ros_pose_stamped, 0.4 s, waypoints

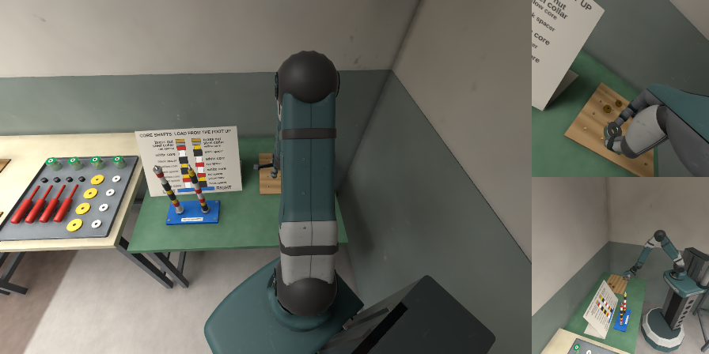R 475 -253 907, 5 6 -100, 77 -64 0, 11, tips 16 28 124, 16 64 126, 6 44 64. Base. Head -36 52. Camera 2 129 1645, 50 -36 -78, -58 -81 0
pose: {position: {x: 0.4753, y: -0.2526, z: 0.9069}, orientation: {x: -0.904, y: -0.425, z: -0.036, w: 0.017}}
gripper: {position: 0.0109}
thumb: {thumb_x: 0.0155, thumb_y: 0.0283, thumb_z: 0.1241}
index: {index_x: 0.0157, index_y: 0.0639, index_z: 0.1256}
middle: {middle_x: 0.0063, middle_y: 0.0445, middle_z: 0.0636}
base: {forward: 0.0000, left: 0.0000, turn_left: 0.000}
head: {pan: -0.621, tilt: 0.902}

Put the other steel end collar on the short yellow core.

pose: {position: {x: 0.5239, y: -0.1210, z: 0.9944}, orientation: {x: -0.836, y: -0.548, z: -0.034, w: 0.023}}
gripper: {position: 0.0000}
thumb: {thumb_x: 0.0163, thumb_y: 0.0415, thumb_z: 0.1203}
index: {index_x: 0.0176, index_y: 0.0500, index_z: 0.1216}
middle: {middle_x: 0.0062, middle_y: 0.0445, middle_z: 0.0635}
base: {forward: 0.0001, left: 0.0000, turn_left: 0.000}
